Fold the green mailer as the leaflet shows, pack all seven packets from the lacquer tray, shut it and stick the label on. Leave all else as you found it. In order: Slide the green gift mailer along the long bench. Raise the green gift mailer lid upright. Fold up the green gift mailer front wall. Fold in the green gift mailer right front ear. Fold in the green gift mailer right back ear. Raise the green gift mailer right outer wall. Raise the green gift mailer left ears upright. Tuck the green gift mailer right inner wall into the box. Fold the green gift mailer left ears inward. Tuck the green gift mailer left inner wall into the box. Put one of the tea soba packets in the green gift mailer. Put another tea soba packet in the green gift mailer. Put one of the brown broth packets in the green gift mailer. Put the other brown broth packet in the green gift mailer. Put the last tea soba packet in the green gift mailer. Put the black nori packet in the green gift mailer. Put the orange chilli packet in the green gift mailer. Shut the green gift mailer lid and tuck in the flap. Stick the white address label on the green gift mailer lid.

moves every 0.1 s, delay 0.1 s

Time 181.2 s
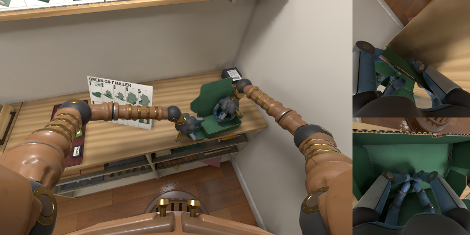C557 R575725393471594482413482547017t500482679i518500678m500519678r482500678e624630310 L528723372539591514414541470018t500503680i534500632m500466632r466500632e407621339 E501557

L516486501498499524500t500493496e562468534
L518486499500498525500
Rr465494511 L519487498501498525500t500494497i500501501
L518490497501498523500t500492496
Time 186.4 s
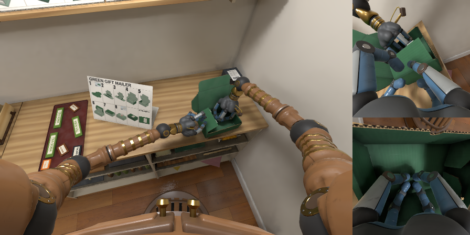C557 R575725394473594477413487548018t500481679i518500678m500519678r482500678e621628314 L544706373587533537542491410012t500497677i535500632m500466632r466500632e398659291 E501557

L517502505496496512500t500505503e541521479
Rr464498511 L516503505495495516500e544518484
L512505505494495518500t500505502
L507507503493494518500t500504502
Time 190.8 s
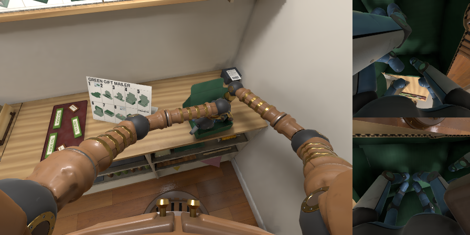C557 R557725391469594489416478550020t500479680i518500678m500519678r479496680e621634307 L527719375465592516571538441023t500508683i535500632m500466632r467506631e457640329 E501557

R455512489498502501500t500499500r469497509 L447514492501501503500t500483490r498502513e458516489
R454512488499503501500t500501500r469498510 L447514492501501503500t500481490r497501513e458516487
R455512488r469498510e483510504 L447513493501501503500t500481489r497501514e459514486
R456512488498502501500r469498510e481509506 L448512494501501503500t500480488r496500514e461511485
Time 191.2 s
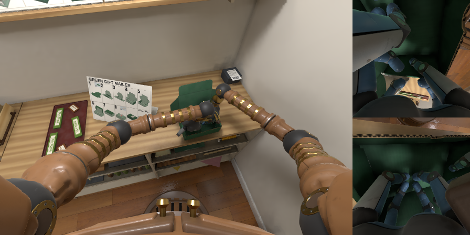C557 R536725387468594490418478553018t500481679i518500678m500519678r480499679e614637309 L506719372465592517570538439020t500505682i535500632m500466632r467503631e432646324 E501557

R458511489498502501500r469497510e480509506 L451512495501502503500t500482489r496500514e464508486
R460511489499502501500e481509505 L454512496t500481488r495499515e466507486
R464511490499502500500r470496510 L458511496501501502500t500481488e469506486
R469510490 L463511495t500481487e472504487
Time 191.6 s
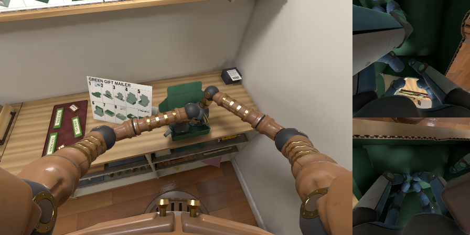C557 R522725384468594491419478555017t500482679i518500678m500519678r480501679e609639311 L491720371465592518568538437017t500502680i535500632m500466632r466499630e421648320 E501557

R476510492498501501500 L470511496502501502500r495502515
R483510494499501501500t500498500 L478510497t500482488r495503515
R491510495r471494509 L486510498
Rt500498500r471493509 Lr494505515
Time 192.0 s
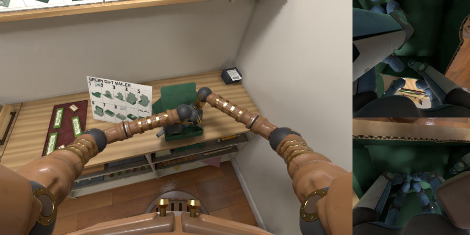C557 R514725382467594491420478556018t500481679i518500678m500519678r480502680e605640313 L482720370464591518566539436015t500500678i535500632m500466632r466496631e412649317 E501557

L493510499r494505515
Rt500498501r472491510 Lr494508514
Rr472489509 Lt500487491r495509513
Lt500489492r495510513
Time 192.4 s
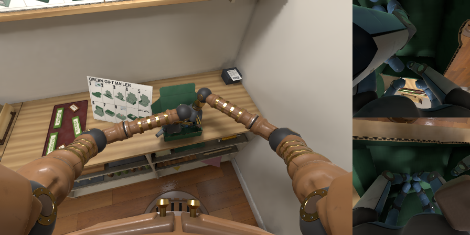C557 R514725382467594491420477556018t500481678i518500678m500519678r480504680e605641312 L482720370463591518566539436011t500496676i535500632m500466632r465495632e412649317 E501557

Rr472488508 L495509499t500489493r495511513
Rr472487508 L497505502502501499500t500490493r495512513
Rr473486508 L499500505502503498500t500491494r495510512e493497502
Rr473485509 L500496503502509489500r495511510e469486503
R500508498 L500492499502516479500t500495496r497508507e443474500
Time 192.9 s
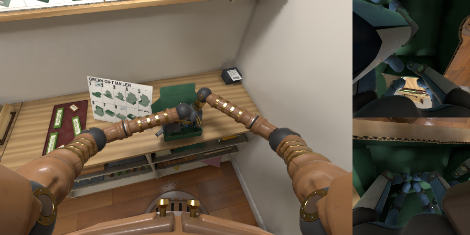C557 R514725382467594491420477556018t500481678i518500678m500519678r480504679e605641312 L482718371464592518565538434008t500493675i535500632m500466632r464500637e412647318 E501557

R499499496r474484508 L499482494501519474500t500498499r498506505e433475488
R498487495r474484508 L499471491500520474500t500507505r498504503e437484475
R500467494500501500500t500501500 L496464488499523482500t500506504r503494493e451489475
R504448492501502500500r488491502 L492464484499527492500t500510506r504492490
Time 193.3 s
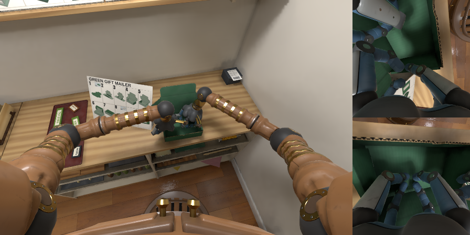C557 R514720380467594490420478556019t500480679i518500678m500519678r462490686e609639311 L483709369504597523552518416007t500492674i535500632m500466632r462510643e383636311 E501557

R511443491502503500500r516508495 L486465480500530499500t500507504r503492491
R517448490503502500500r523511493e524486494 L480467477500532502500
R530458488504501499500r521512493e530486487 L479473475498533504500r501498498
R544468486505500498500e536489477 L481479473496533505500
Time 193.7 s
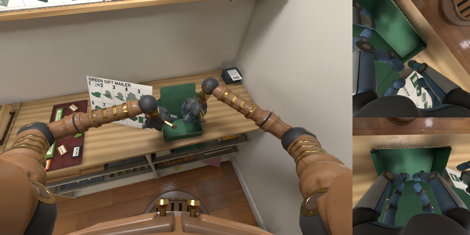C557 R519697377467594496422475557018t500481679i518500678m500519678r474496682e620634307 L476695361513597519510518402015t500500678i535500632m500466632r465500633e368621312 E501557

R557476485506500497500r505503498e541490467 L483484472494534507500
R564479483507500497500e542489459 L486488471493534510500
R567483482507500498500e541489453 L490490473493531510500
R567487482506501499500e537490449 L492491477493525509500
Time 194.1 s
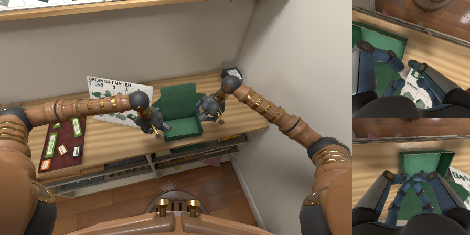C557 R544687371471595507421472554018t500481679i518500678m500519678r481500679e639630288 L468688350506600507460509409015t500500678i535500632m500466632r466500632e364604320 E501557

R567492482506500499500 L495494484495516505500
R567495482506500500500
R562496482505500501500
R555496485504500501500
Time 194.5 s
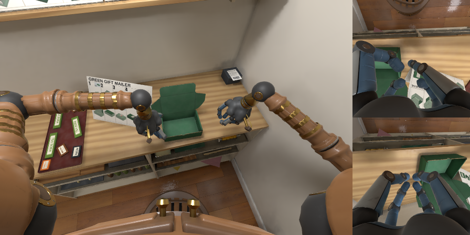C557 R573684364471594517421466552018t500481679i518500678m500519678r481500679e650627262 L465686345500600501444501417015t500500678i535500632m500466632r466500632e364600323 E501557

R537497490503500500500
R515498496
hold
hold
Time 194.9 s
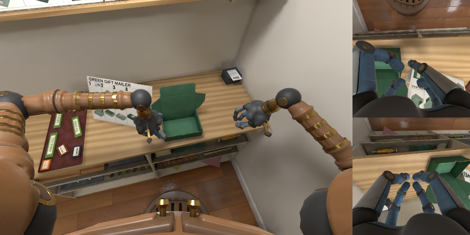C557 R586682361470593520421464550018t500481679i518500678m500519678r481500679e653625254 L466686345501600501443501418015t500500678i535500632m500466632r466500632e364600323 E501557

hold
hold
L499500497
L498499496
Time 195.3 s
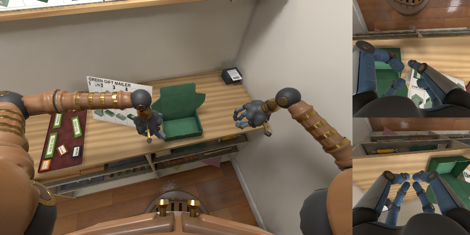C557 R586682361470593520421464550018t500481679i518500678m500519678r481500679e653625253 L466686345501600500443501418015t500500678i535500632m500466632r466500632e365600323 E501557

hold
R499500499
hold
hold
